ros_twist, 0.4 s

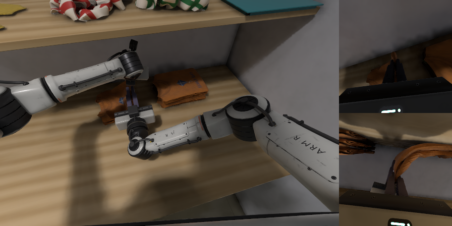R 588 131 892, 97 23 1, -23 97 0, 6. L 693 151 867, 66 24 -71, 14 -97 -20, 8. Base. Head -3 52. Camera 145 -4 1294, 62 -3 -78, -5 -100 0

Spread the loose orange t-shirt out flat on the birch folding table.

right_twist: {linear: {x: 0.002, y: -0.014, z: 0.006}, angular: {x: 0.00, y: 0.00, z: 0.00}}
right_gripper: {position: 0.006}
left_twist: {linear: {x: 0.006, y: -0.004, z: 0.024}, angular: {x: -0.26, y: -0.22, z: 0.13}}
left_gripper: {position: 0.006}
cmd_vel: {linear: {x: 0.000, y: 0.000}, angular: {z: 0.000}}
head: {pan: 0.00, tilt: 0.00}
